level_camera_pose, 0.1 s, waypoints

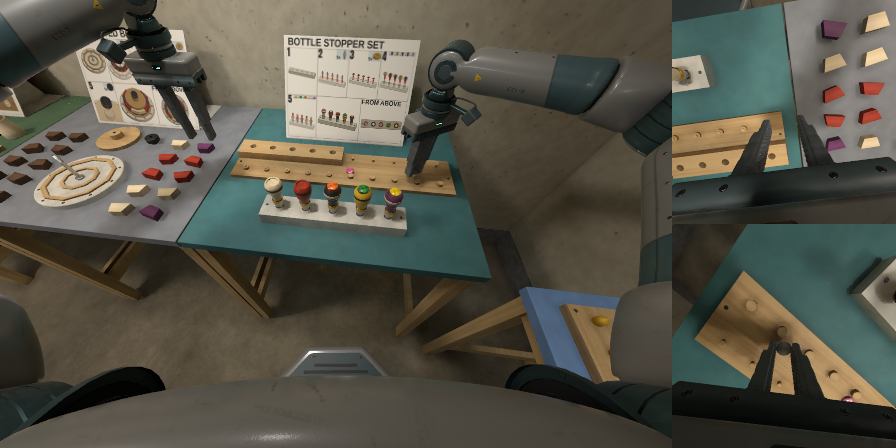R 226 428 512, 0 100 0, -90 0 -43, 23. L -342 320 521, 0 100 0, -99 0 13, 42. Base. Camera 471, 0 80 59, 100 0 0
R556607378500600500410500457023 L415580380500600500401500513042 B500500500

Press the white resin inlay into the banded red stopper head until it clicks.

R540597371500600500407500462000 L414580380501600499401501512042
